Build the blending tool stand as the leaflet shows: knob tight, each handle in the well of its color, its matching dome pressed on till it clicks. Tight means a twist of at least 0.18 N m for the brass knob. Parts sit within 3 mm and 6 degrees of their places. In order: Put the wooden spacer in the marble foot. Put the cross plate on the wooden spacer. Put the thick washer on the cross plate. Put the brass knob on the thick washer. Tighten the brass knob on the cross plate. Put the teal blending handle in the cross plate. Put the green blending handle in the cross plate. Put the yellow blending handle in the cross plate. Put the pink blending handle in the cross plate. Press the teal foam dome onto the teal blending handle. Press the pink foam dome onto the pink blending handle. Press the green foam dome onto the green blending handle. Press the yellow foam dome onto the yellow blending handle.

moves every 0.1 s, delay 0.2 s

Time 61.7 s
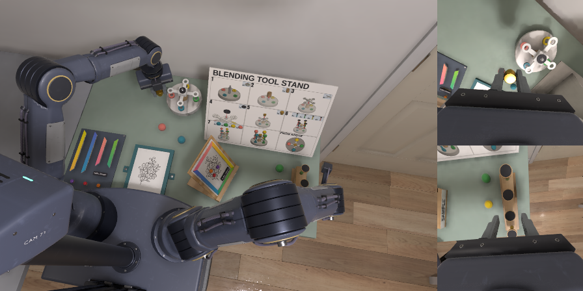C568 R574746297505597525598499482048e524630265 L451746392499600499595501531026e407646339

L532500522501497500500
L522504515
L512509508500499499500
L505511503
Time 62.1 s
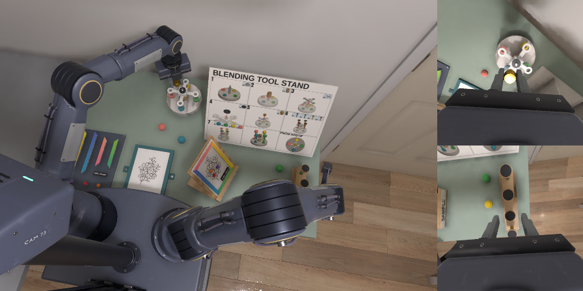C568 R574747297505597525598499482048e524630265 L466746402499600499594501535026e420661345

L502512501
L500512500501500500500
L499511499
L499508499
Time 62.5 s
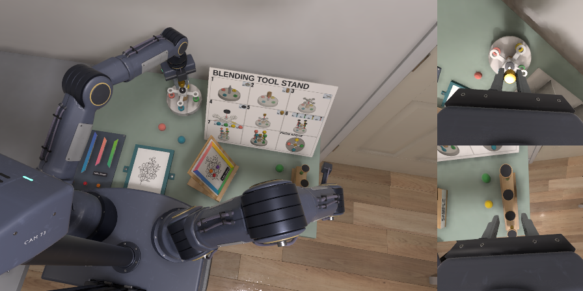C568 R574746297505597525598499482048e524630265 L468752403500600500593500536026e422664347

L499505499
hold
hold
hold
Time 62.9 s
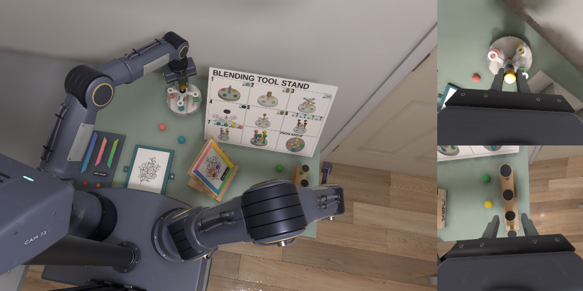C568 R574746297505597525598499482048e524630265 L468754403500600500593500536026e422665347

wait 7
L498500498
L498501498
L498501499500500499500
L498502500
L498502500
